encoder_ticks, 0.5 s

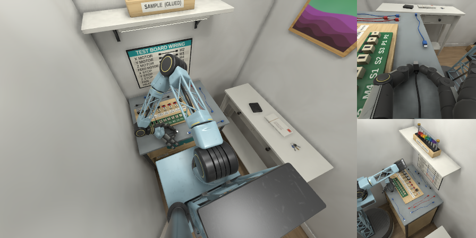R joints 5 74 44 121 -72 96 -69, 423 53 19, -14 -84 -52, -99 15 1, 12, tips 0 -19 177, 30 124 157, 0 16 179, -30 125 157. Torso joints 613. Base. Camera 5 178 900, 50 -20 -84, -37 -93 0
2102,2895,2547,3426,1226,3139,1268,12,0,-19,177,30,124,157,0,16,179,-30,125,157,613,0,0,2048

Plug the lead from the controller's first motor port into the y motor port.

2110,2877,2559,3438,1234,3136,1259,0,0,-8,171,30,114,165,0,0,171,-30,114,166,613,0,0,2048
